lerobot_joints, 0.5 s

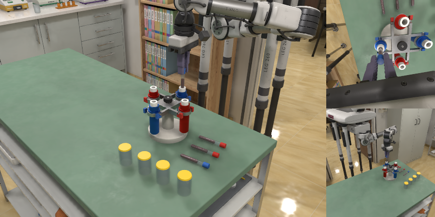R joints -68 102 70 126 68 98 28, 597 13 219, 0 0 -100, 100 0 0, 15. Torso joints 688. Base. Camera 1400 506 608, -71 -50 -50, -58 81 0
{"j1.pos": -67.9, "j2.pos": 102.2, "j3.pos": 69.7, "j4.pos": 126.4, "j5.pos": 68.2, "j6.pos": 98.5, "j7.pos": 27.7, "grip.pos": 14, "t1.pos": 687.7, "forward.pos": 0.0, "left.pos": 0.0, "turn_left.pos": 0.0}

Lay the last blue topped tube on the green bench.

{"j1.pos": -75.9, "j2.pos": 102.7, "j3.pos": 63.2, "j4.pos": 121.8, "j5.pos": 60.4, "j6.pos": 100.0, "j7.pos": 36.7, "grip.pos": 12, "t1.pos": 687.2, "forward.pos": -0.1, "left.pos": 0.1, "turn_left.pos": 0.0}
